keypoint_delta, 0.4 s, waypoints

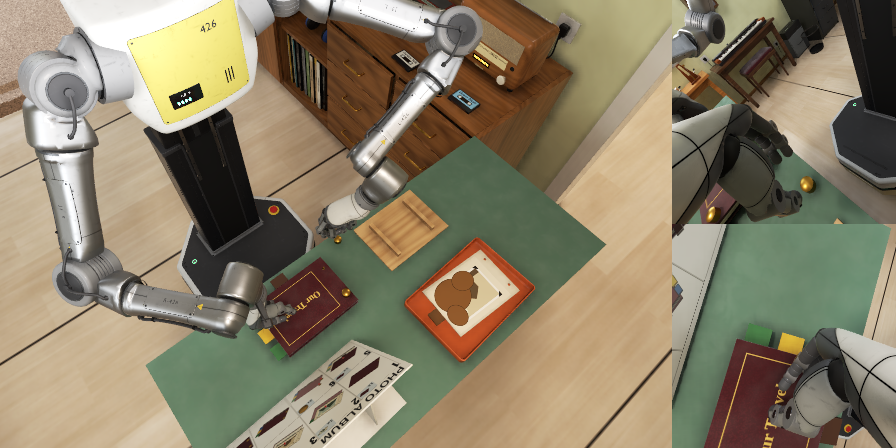R -107 1052 339, 67 70 24, -66 71 -24, 10, tips 16 32 134, 16 70 135, 6 47 80, -11 44 71. L 21 1034 572, 1 100 1, 96 -1 28, 42, tips 14 -22 134, 26 -80 136, 7 -79 135, -11 -44 71. Base. Camera 1108, 1 87 49, 100 -1 0

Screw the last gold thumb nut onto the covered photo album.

R500506501509492503492509498t500501500i497524501m500500500r500500500 L499501501467501535526499462t500500500i500500499m500499500r500500500 B500500500
